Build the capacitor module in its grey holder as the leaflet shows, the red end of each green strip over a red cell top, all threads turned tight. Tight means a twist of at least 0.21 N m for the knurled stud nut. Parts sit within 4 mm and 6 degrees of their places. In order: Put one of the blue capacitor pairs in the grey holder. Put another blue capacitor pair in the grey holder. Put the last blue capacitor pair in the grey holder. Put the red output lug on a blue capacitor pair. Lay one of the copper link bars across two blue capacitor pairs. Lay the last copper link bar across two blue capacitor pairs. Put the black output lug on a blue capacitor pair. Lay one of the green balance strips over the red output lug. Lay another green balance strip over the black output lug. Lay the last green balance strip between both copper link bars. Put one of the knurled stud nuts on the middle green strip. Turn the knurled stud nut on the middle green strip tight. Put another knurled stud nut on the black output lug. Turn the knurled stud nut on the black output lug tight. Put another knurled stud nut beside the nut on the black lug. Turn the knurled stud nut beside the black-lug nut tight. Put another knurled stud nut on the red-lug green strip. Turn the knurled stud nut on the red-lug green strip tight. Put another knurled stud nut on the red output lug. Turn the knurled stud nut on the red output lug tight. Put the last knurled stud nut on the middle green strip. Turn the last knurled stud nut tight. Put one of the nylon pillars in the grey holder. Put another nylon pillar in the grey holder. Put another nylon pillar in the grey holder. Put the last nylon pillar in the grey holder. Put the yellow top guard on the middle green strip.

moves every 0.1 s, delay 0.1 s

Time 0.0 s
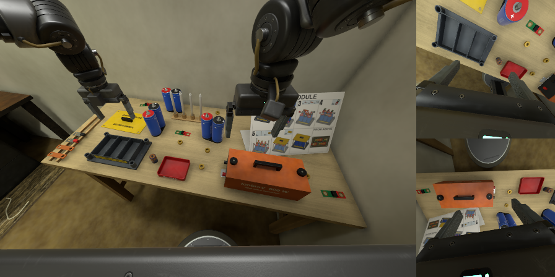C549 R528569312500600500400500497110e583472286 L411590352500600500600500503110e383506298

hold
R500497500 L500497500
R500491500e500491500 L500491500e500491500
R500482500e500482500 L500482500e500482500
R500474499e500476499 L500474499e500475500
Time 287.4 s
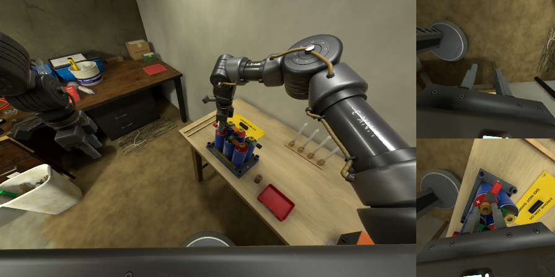C549 R515625374501600499538500593027e556537332 L406598317500600500459500591037e361515279

R500500499501561500500e502503501
R500500499501561500500e503499500
R500500499500562500500e501500500
R500500499500561500500e499500500
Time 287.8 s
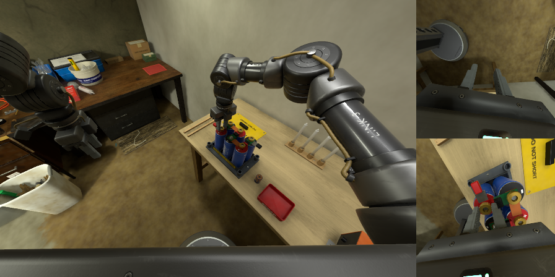C549 R515625374500600500595500532027e557537332 L406598317500600500459500591037e361515279

R500500499500561500500e500499500
R500500499500562500500e500499500
R500500499499561500500e499501500
R500500499499561500500e499500500
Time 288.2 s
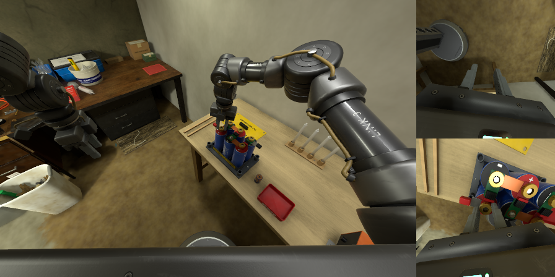C549 R515625374500600500587500450027e557537332 L406598317500600500459500591037e361515279

R499500499500562500500e499500500
R499500499500562499500e498501500
R499500500500562499500e498502500
R499500500500562500500e499500500
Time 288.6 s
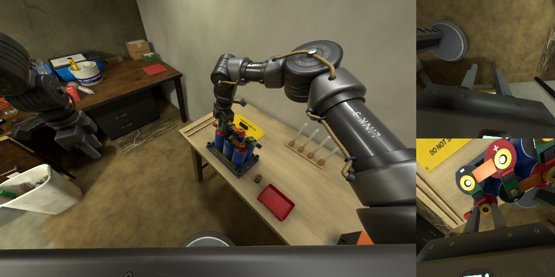C549 R515625374500600500519500402027e556538332 L406598317500600500459500591037e361515279

R499500500500562500500e500501500
R499500500500562500500e501501500
R499500500500562500500e501501500
R499500500500562500500e501501500
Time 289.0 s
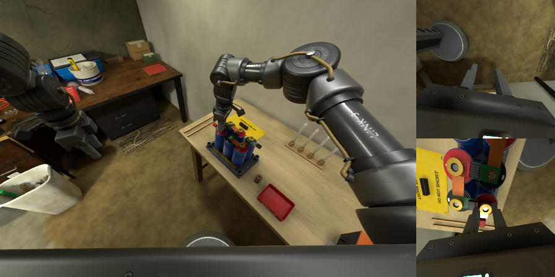C549 R515625374501600499438500421027e556538332 L406598317500600500459500591037e361515279

R499500500500561500500e502501500
R499500500500557500500
R500500500500538500500
hold
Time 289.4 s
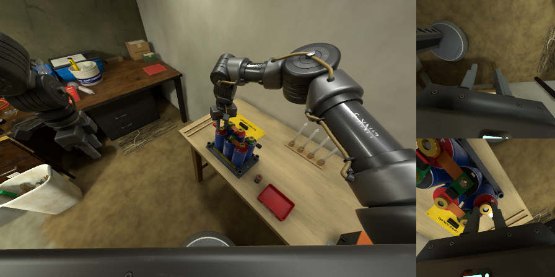C549 R515625373500600499401500490027e557540332 L406598317500600500459500591037e361515279

hold
hold
R500500500500500500510
R500500500500500500508
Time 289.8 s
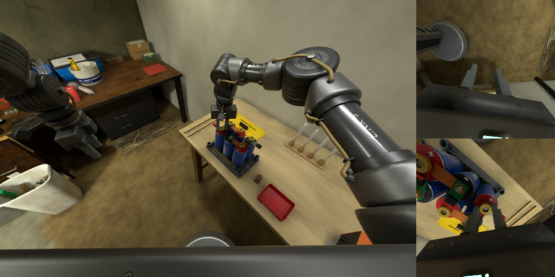C549 R515625374500600499400500496027e557540332 L406598317500600500459500591037e361515279

hold
R500500500
R500500500500488500500
R500499500500466500500
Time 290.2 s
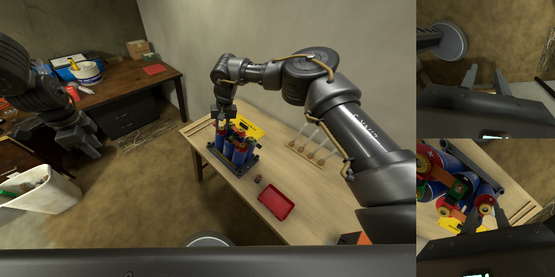C549 R515625374500600499400500491035e557540332 L406598317500600500459500591037e361515279

R500499500500449500500
R500499500500442500500e497485497
R500500500500441501500
R500500500500440501500
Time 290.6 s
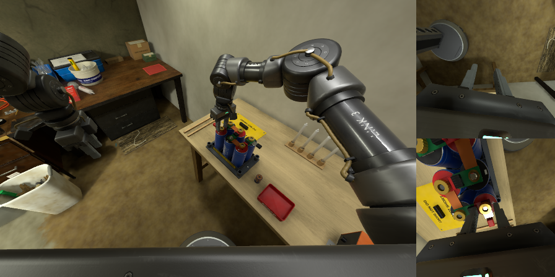C549 R515625374500600499433500425035e556535331 L406598317500600500459500591037e361515279

R501500500500441500500
R501499500500441500500
R500500500500441500500e500494498
R499500500500441501500e501497499
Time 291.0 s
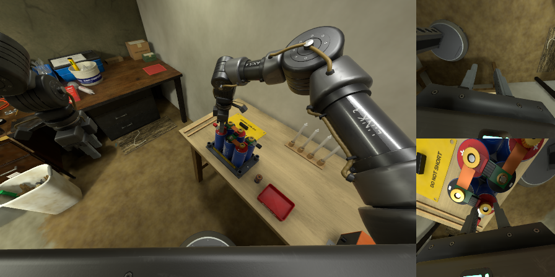C549 R515625374500600499509499400035e554531330 L406598317500600500459500591037e361515279

R500500500500441501500e501500500
R501499500500440500500e500500500
R500500500500441500500e501501500
R500500500500441500500e500500500
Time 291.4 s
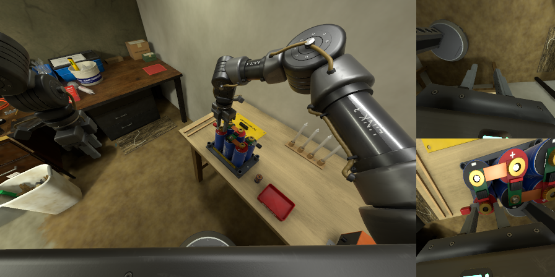C549 R515625374500600499579499439035e554531330 L406598317500600500459500591037e361515279

R500500500500442500500e500500500
R500500500500441500500e499500500
R500500500500441501500e500499500
R500500500500441501500e501500500
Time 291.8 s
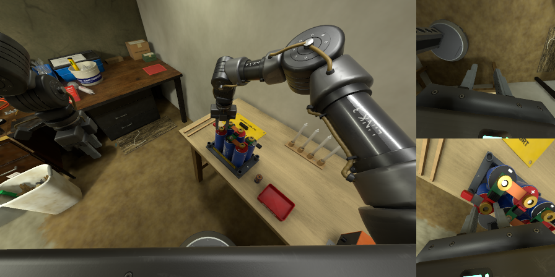C549 R515625374500600500599500515035e554531330 L406598317500600500459500591037e361515279

R501499500500453500500
R500500499500475500500
hold
R500500500
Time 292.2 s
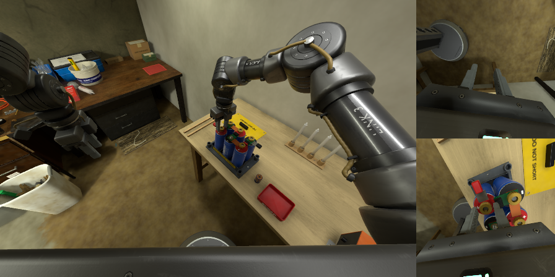C549 R515625374500600500583500555035e554530330 L406597317500600500459500591037e361515279

hold
R501500500500500500465
hold
hold
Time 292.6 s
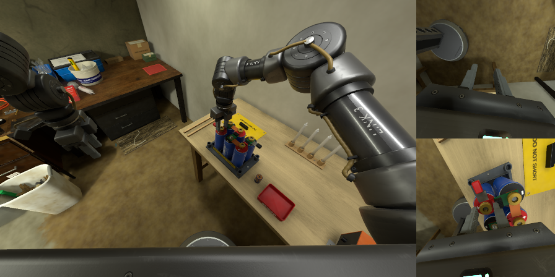C549 R515625374500600500583500555027e554530330 L406597317500600500459500591037e361515279

hold
R500500500500504500500
R500500500500524500500
R500500500500547500500
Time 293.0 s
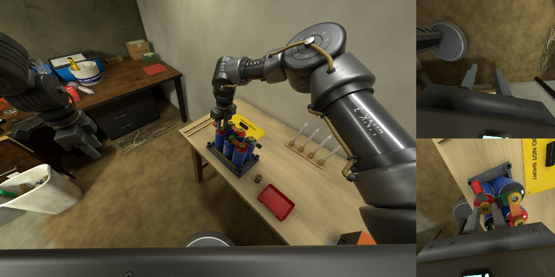C549 R515625374500600500589500545027e554531330 L406597317500600500459500591037e361515279

R500500500500560500500
R500500500500562500500
R500500500500562500500
R500500500500563500500e502509502
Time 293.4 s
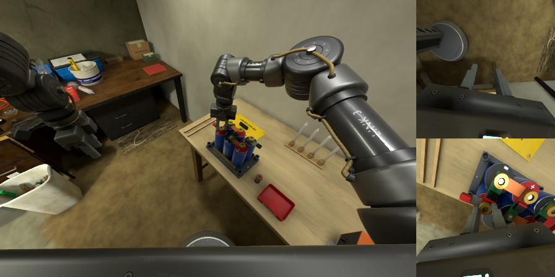C549 R515625374500600500593500464027e557537332 L406597317500600500459500591037e361515279

R500500500500564499500e500502500
R500500500500564499500e498497499
R500500500500562499500
R500500500500560500500e500499500
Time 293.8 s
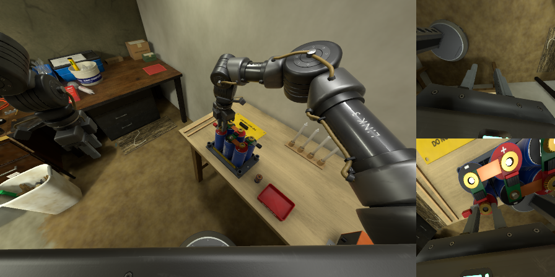C549 R515625374500600500531500405027e557538332 L406597317500600500459500591037e361515279

R500500500500546500500
R500500500500530500500
R501500500500520500500e500500500
R501500500500518500500
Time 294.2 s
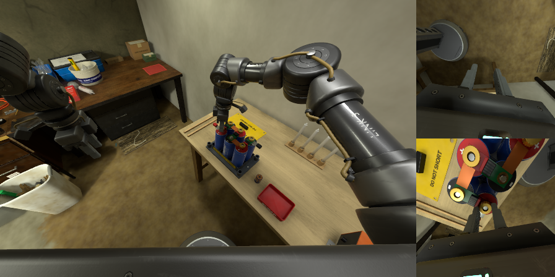C549 R515625374500600500483500402026e557538332 L406598317500600500459500591037e362515279

R501500500500518500500
R501500500500518500500
R501500500500518500500e500499500
R501500500500517500500
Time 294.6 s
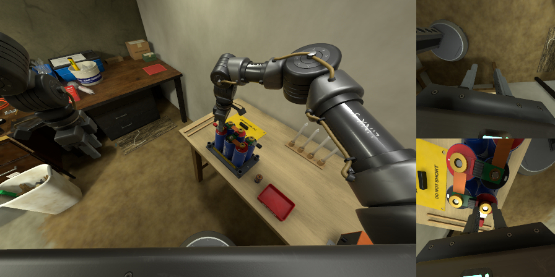C549 R515625374500600500459500409027e557538332 L406598317500600500459500591037e361515279

R500500500499513500500
R500500500499509500500e498497499
R500500500500507500500
R500500500500506500500
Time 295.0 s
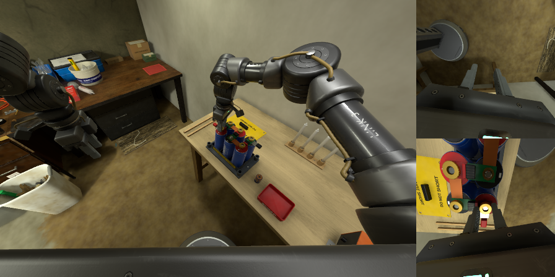C549 R515625374500600500446500416027e557537332 L406597317500600500459500591037e361515279

R500500500500506500500
R500500500500507500500
R500500500500511500500
R500500500500515500500e500499500
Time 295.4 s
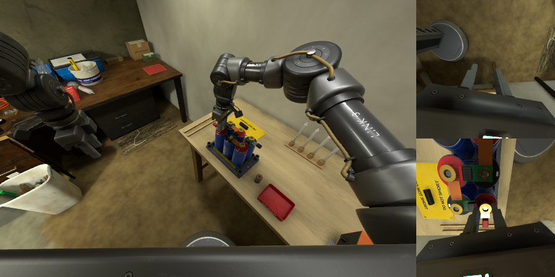C549 R515625374500600500438500422027e557538332 L406597317500600500459500591037e361514279

R500500500500517500500
R500500500500517500500
R501500499500518500500e502500500
R500500500500500500500
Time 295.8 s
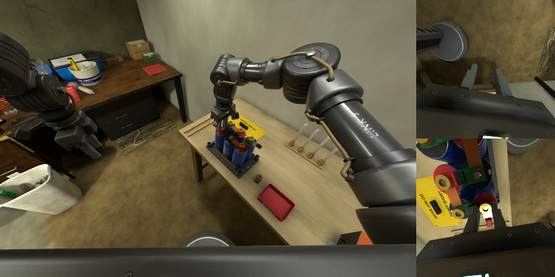C549 R515625374500600500422500438027e557538332 L406598317500600500459500591037e361515279

hold
hold
hold
hold
R500500500500500500511
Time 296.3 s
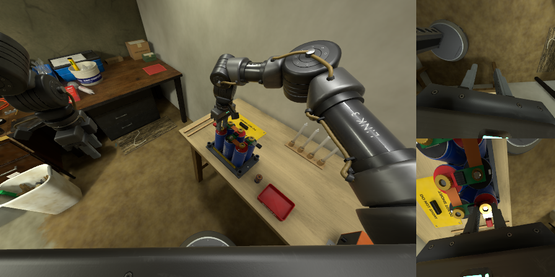C549 R515625374500600500425500433026e556537332 L406598317500600500459500591037e361515279

hold
hold
hold
hold
R505494498
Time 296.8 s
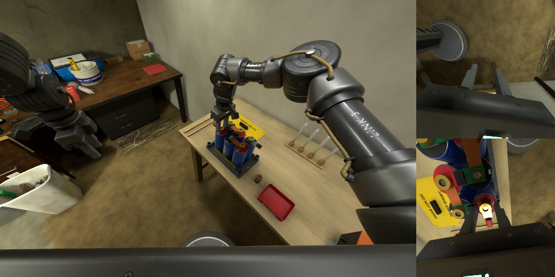C549 R515625374500600500425500434037e556537332 L406598317500600500459500591037e361515279

R511486495500502500500
R526481488500505500500e534482498
R542484480500507500500e553480495
R555490475500509500500
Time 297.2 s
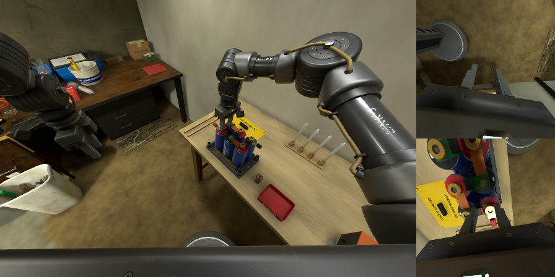C549 R525619370501600500422501438037e569531331 L406598317500600500459500591037e362515279

R559496473500510501500e565488488
R559498473500510501500e561487484
R557500472499510500500e560490480
R557501473499510500500e557497478
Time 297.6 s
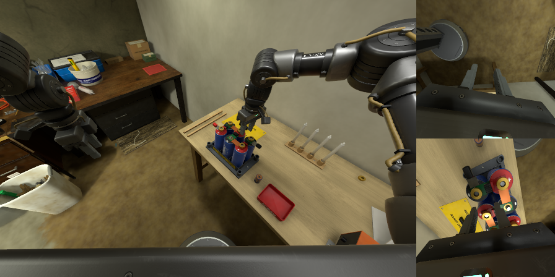C549 R548618359500600500414500449037e594527326 L406598317500600500459500591037e361515279

R558502473499510500500
R557506474500510500500
R557513473500510500500
R555521474499509500500
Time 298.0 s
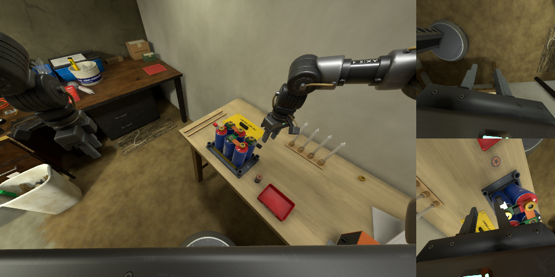C549 R571621349499600501408500462037e617529315 L406597317500600500459500591037e361515279

R553526475499509499500
R552529476500509499500
R550528477500509500500
R552530475500509500500
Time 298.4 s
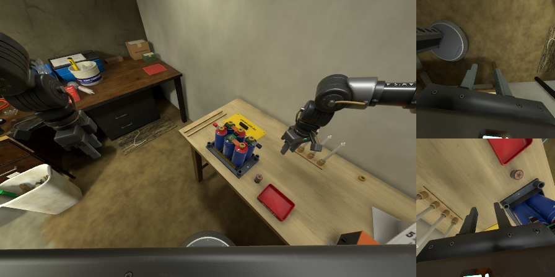C549 R593632340500600500403500474037e635537303 L406598317500600500459500591037e361515279

R551529476500509500500
R552530476500509500500
R551530477500509500500
R550530476500508499500
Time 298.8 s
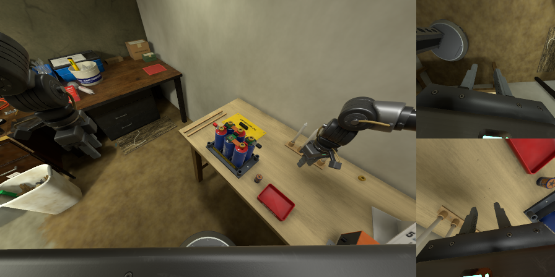C549 R613644331499600500401499486037e647546289 L406597317500600500459500591037e361515279

R550529477500508499500
R543525480500507500500
R534519484501506500500
R520511490501504500500
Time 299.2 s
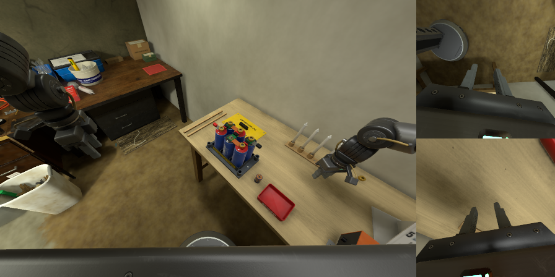C549 R631654323499600500400499496037e653552276 L406597317500600500459500591037e361515279

R508504496
R501501500
hold
hold
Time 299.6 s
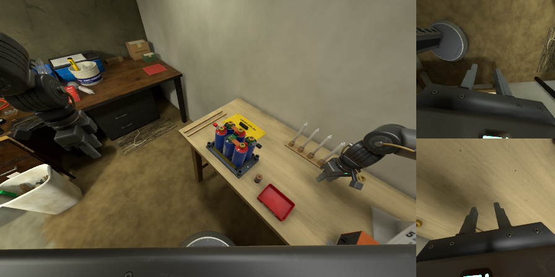C549 R634655322500600500400500498037e654553275 L406598317500600500459500591037e361515279

hold
hold
B504500495
B516500483
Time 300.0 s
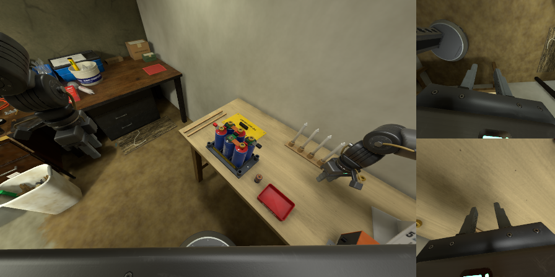C549 R634655322500600501400500497037e654553275 L406597317500600500459500591037e361515279

B531499465
R501502503 L502502506 B545498450
B555497439
R502503503 B560497435
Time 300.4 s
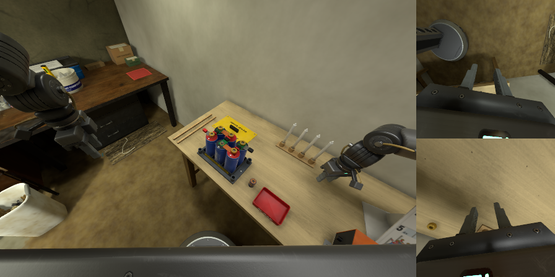C549 R634655322500600501400500498037e655553275 L407598318500600500459500591037e362515279

R502501500 L502499501 B560496435
R501499497 B555497439
B544498451
B531499467
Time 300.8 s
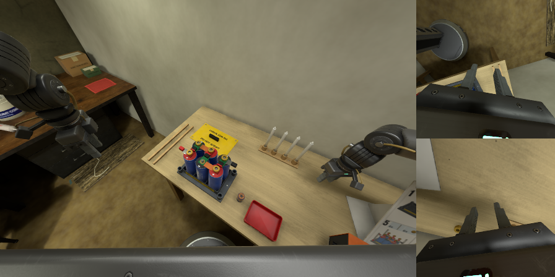C549 R634656321500600500400500498037e654553273 L407598317500600499459500591037e361514278

R499498498 L498499496 B515499483
R498498498
hold
hold
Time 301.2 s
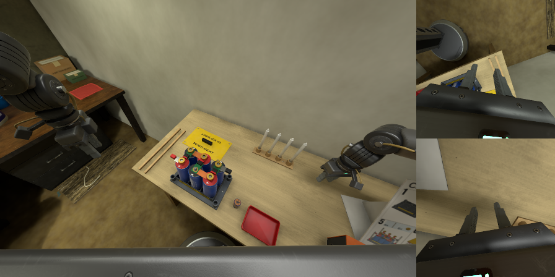C549 R634655322500600501400500497037e654553275 L406597317500600500459500591037e362515279

R500500501
L501501503
hold
hold
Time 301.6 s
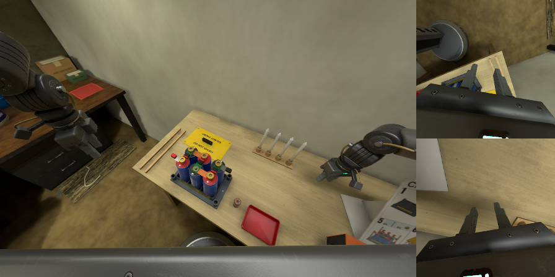C549 R633656322500600500400500497037e654553274 L406598317500600500459500591037e361515278

hold
R508499507
R518500518e497505508
R529500529
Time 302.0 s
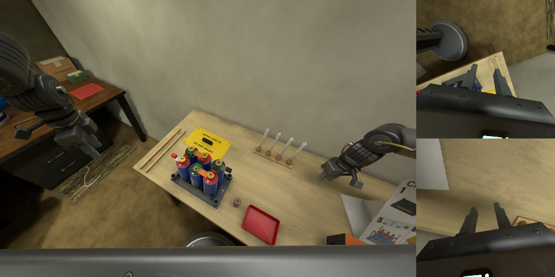C549 R637655325500600501400500497037e654553276 L406597317500600500459500591037e361515279

R535500533500501500500
R538498536500501499500
R537498535500501499500
R530499529
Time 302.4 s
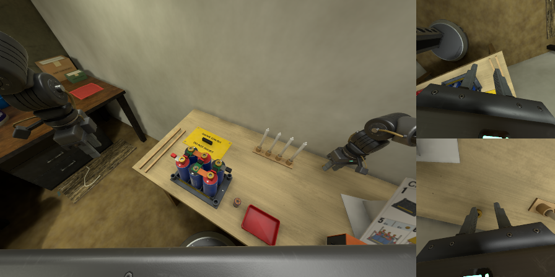C549 R651654339500600500400500499037e649554286 L406597317500600500459500591037e361514279

R521500521
R511500511
R505499504
hold
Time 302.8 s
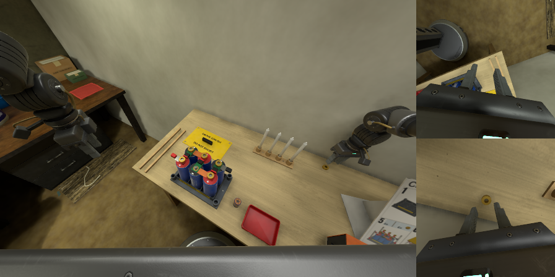C549 R656654345500600500400500499037e645555292 L406597317500600500459500591037e361514278

hold
R500500500
hold
hold
hold
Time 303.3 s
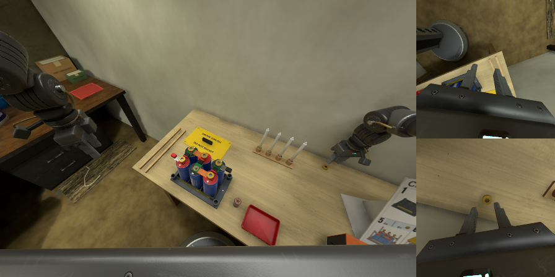C549 R656654345500600500400500499037e645555292 L406597317500600500459500591037e361514278

R498510500
R497521500500501500500
R497527500
R499526500
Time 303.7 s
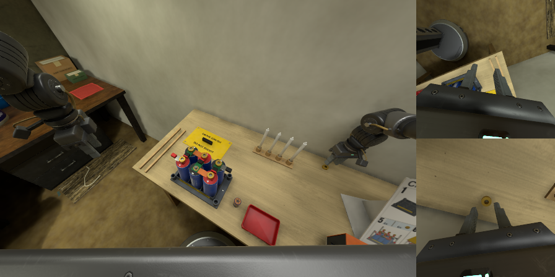C549 R656659345500600500400500500037e644559293 L406597317500600500459500591037e361514279

R500519500
R500512500500500500500
R499505500
hold
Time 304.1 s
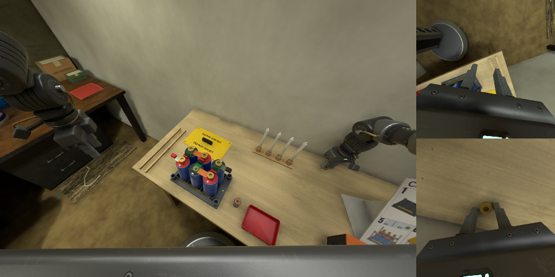C549 R655666345500600500400500500037e642563295 L406597317500600500459500591037e361514279

hold
hold
R501500500500500500463
hold
hold
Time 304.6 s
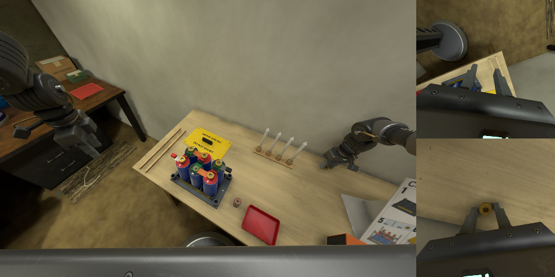C549 R656667345500600500400500500037e642563295 L406597317500600500459500591037e361514279

hold
hold
hold
R495494498500495500500
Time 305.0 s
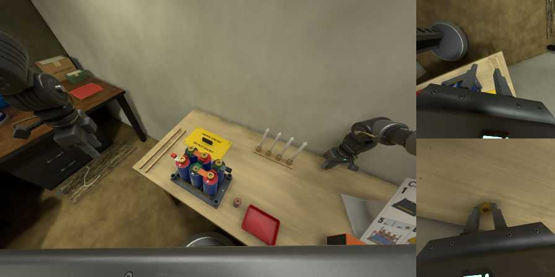C549 R656667345500600500400500500027e642563295 L406597317500600500459500591037e361514279

R487483496500487500500e507483495
R475473492500475500500
R461467488500461500500
R451465485499450500500e511479484
